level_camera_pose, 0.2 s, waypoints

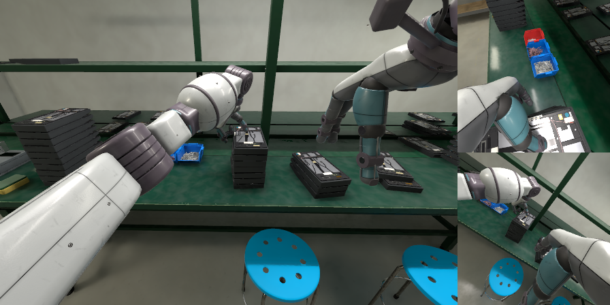R 205 151 294, 0 100 0, 2 0 100, 119, tips 21 -13 152, 30 130 154, 6 130 155. L 25 314 770, 45 83 33, 87 -50 8, 53, tips 22 -7 154, 21 -108 155, 9 -54 93. Camera 507, 0 47 88, 100 0 0
R551538324500600500502500600119t500500500i500500500m500500500 L506578442545583533587450508053t500500500i500500500m500500500

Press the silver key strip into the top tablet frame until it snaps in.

L506578442545583533587450508054
